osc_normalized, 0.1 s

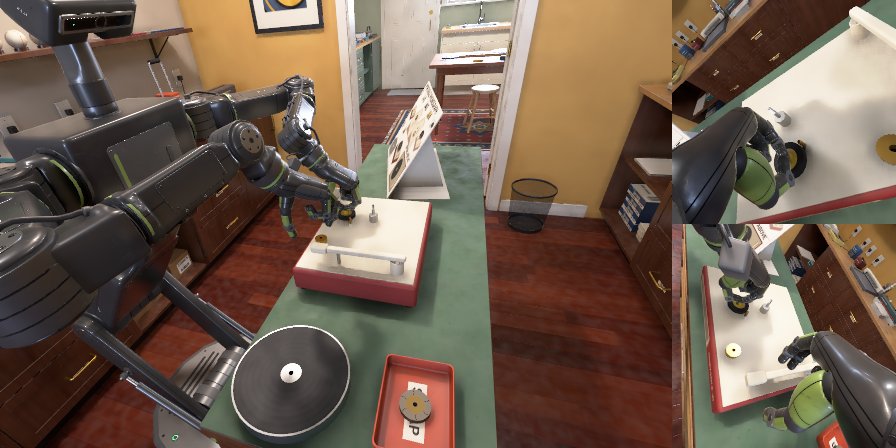R 431 11 1016, 0 0 -100, 64 77 0, 60, tips 14 10 124, 24 84 125, 6 84 125, -10 40 66, -21 39 60. L 434 212 929, 2 0 -100, -99 -17 -2, 0, tips 18 -40 105, 20 -50 106, 7 -44 65, -10 -41 58, -21 -41 52. Base. Camera 691 -486 1377, -32 77 -55, 94 32 -9

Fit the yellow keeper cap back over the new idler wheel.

[0.004, 0.000, -0.002, 0.000, 0.000, 0.000, -0.24, 0.000, 0.000, 0.000, 0.000, 0.000, 0.000, 0.000, 0.000, 0.000, 0.000, 0.000, 0.000, 0.000, 0.000, 0.000, 0.003, 0.000, 0.024, 0.000, 0.000, 0.000, 1.00, 0.000, 0.000, 0.000, 0.000, 0.000, 0.000, 0.000, -0.006, -0.002, -0.003, -0.005, -0.006, 0.000, 0.000, 0.000, 0.000, 0.000, 0.000]
